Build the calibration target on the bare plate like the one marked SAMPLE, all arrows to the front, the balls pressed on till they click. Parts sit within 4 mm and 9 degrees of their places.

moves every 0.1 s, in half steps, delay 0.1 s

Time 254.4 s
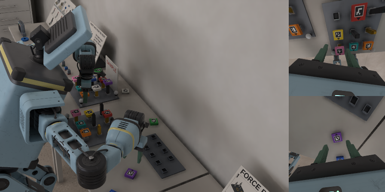C533 R505755515500600500592500461058e473700445 L442742609491600499512500401055e416681680

L540496527500536507500
L538496529500536507500
L538496529501536508503
L538498529502536507500
L537498530502538507500
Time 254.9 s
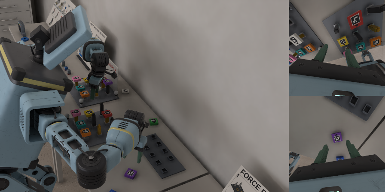C533 R505755515500600500592500461058e473700445 L452741616484599503478500403058e418684679

L538500533502536507496e511498488
Re500498500 L538502533505536506495
L536502535507536508500
L540502537506536509500
L539512542507534510500e516492479
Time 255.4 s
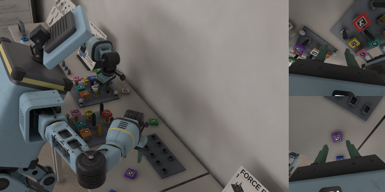C533 R505755515500600500592500461058e473700445 L464741627479597515443500418053e422685675

L541508546512532511500e516480475
L540510547512534511500e518474469
L538514549513534512503e517484470
L540510550514534508500e516492475
L537518550514532511500
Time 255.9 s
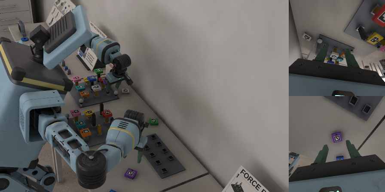C533 R505755515500600500592500461058e473700445 L473744639475592531422500438053e426680668

L537514550516532509500
L538516549515534506503
L538516549515534506495
L540516550516534505500
L538518549516534505500
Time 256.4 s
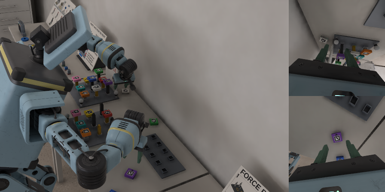C533 R505755515500600500592500461058e473700445 L484748653481584550406500465051e430683663

L537520550518532503500
L530528550514526501500
L521536548509518502500
L510540543504508501500
L502538537
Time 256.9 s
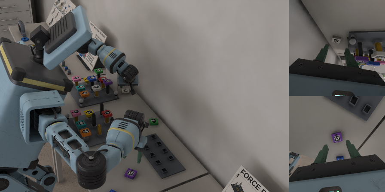C533 R505755515500600500592500461058e473700445 L492756666492577563401499488051e431687663

L499528524
L498516516
L498508506
hold
hold
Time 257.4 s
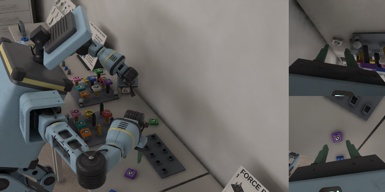C533 R505755515500600500592500461058e473700445 L492761671492577564401500488051e430690665

hold
L500504503
L501508506
L500508507
L498508509
L497508508
